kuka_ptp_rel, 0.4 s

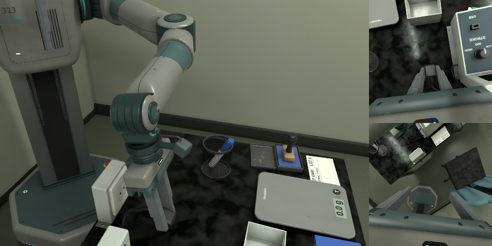R joints 116 26 -84 103 -63 101 -99, 511 -79 370, 0 0 -100, 0 -100 0, 128. L joints 87 13 -95 59 -101 83 -89, 791 117 51, 14 13 -98, 68 -73 0, 35. Torso joints 595. Camera 1210 -76 584, -73 42 -53, 49 87 1

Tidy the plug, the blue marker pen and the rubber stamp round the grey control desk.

L: PTP_REL {A1 -1.85, A2 -2.87, A3 4.65, A4 -11.66, A5 8.35, A6 3.02, A7 -9.84}
L: GRIP(29.5)
